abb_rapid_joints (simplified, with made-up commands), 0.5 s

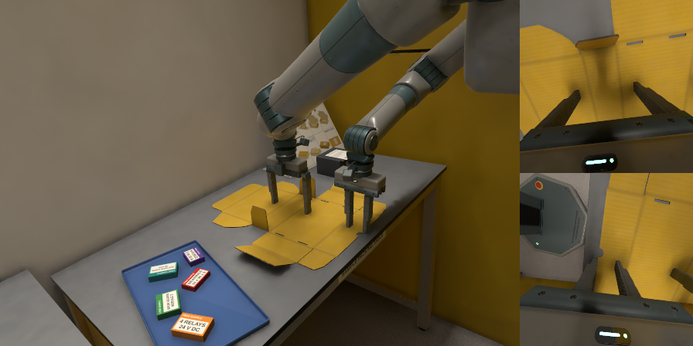R joints 54 18 -105 100 47 -74 -4, 421 -24 14, 5 1 -100, 99 13 5, 41. L joints 58 0 -89 43 67 -67 -36, 665 5 15, 0 0 -100, -99 -12 0, 128. Torso joints 925. Base. Camera -135 725 584, 74 -56 -38, -64 -76 -12
T_ROB_R: MoveAbsJ [53.6,18.2,-104.9,100.4,46.6,-73.6,-3.7], v10, fine, tool0;
T_ROB_R: g_MoveTo 41.1;
T_ROB_L: MoveAbsJ [58.0,0.3,-89.1,42.7,66.6,-67.5,-36.3], v10, fine, tool0;
T_ROB_L: g_MoveTo 127.8;
Set_torso [925.0];
Set_base [0.0,0.0,0.0];

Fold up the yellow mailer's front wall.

T_ROB_R: MoveAbsJ [57.4,18.7,-103.8,102.9,49.2,-75.4,-3.5], v80, fine, tool0;
T_ROB_R: g_MoveTo 39.9;
T_ROB_L: MoveAbsJ [56.9,-0.2,-89.6,41.6,66.4,-66.2,-36.5], v20, fine, tool0;
T_ROB_L: g_MoveTo 128.0;
Set_torso [923.4];
Set_base [0.1,0.2,0.0];
